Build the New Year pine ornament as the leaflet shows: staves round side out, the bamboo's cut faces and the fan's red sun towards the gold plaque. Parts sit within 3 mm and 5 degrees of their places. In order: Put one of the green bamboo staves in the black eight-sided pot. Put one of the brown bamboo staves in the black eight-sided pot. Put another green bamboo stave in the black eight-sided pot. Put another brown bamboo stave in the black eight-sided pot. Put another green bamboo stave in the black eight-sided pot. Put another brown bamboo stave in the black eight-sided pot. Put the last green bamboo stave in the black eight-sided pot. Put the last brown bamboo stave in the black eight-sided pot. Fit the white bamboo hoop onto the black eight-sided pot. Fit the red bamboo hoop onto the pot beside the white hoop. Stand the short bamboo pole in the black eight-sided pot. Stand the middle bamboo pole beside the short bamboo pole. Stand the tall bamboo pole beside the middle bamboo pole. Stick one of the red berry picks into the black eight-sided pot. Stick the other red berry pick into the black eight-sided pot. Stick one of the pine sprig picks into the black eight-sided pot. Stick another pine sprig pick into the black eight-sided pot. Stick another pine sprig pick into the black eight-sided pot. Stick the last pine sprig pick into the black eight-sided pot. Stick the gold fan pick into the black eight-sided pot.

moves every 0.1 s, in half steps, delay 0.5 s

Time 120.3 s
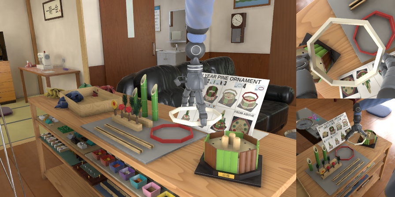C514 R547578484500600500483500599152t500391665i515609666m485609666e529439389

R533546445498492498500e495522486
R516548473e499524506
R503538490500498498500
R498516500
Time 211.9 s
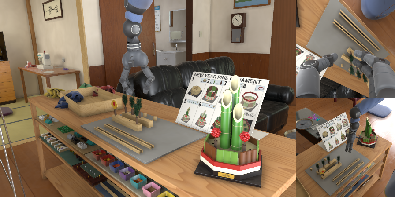C514 R484556522503599516403499525044t500466677i515533678m485532678e527429426

R500520498
R498506498
hold
hold
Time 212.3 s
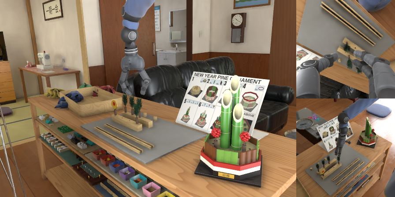C514 R481563539505599516405500532044t500466677i515533678m485532678e523434439

hold
hold
R498498498
R498500498
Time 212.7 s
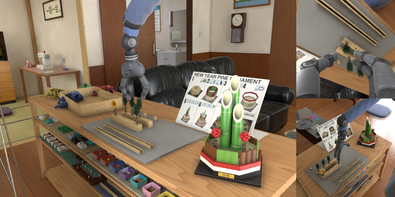C514 R481569540506598517405500533044t500466677i515533678m485532678e523438441

hold
hold
hold
hold
hold
